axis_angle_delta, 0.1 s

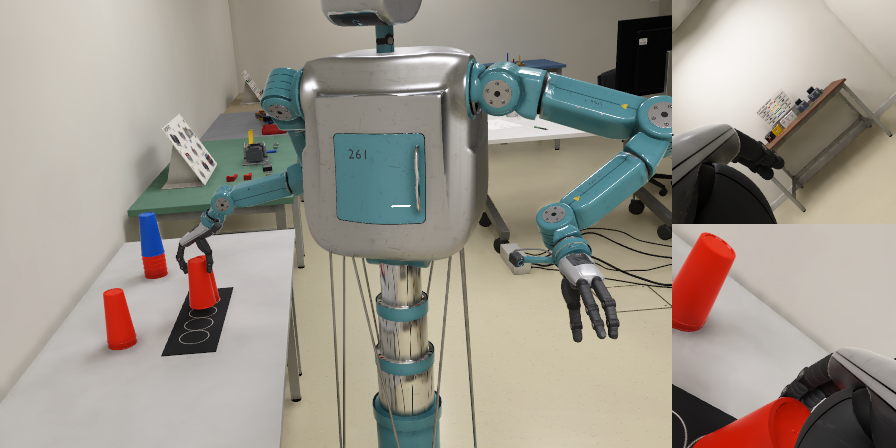R -78 -623 138, -1 0 -100, 16 -99 0, 52, tips 15 10 125, 21 77 126, 4 76 125. L 401 435 293, 45 21 -87, -78 -37 -50, 96, tips 15 12 123, 21 -106 124, 4 -106 125. Base. Camera 1471 456 826, -88 -37 -30, -36 93 -7

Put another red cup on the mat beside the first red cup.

right position: 0.1 -0.2 -1.0; gripper: 3.7; thumb: 0.0 0.5 0.0; index: 0.0 -0.3 0.0; middle: 0.0 -0.2 0.0
base: 0.0 0.0 0.0
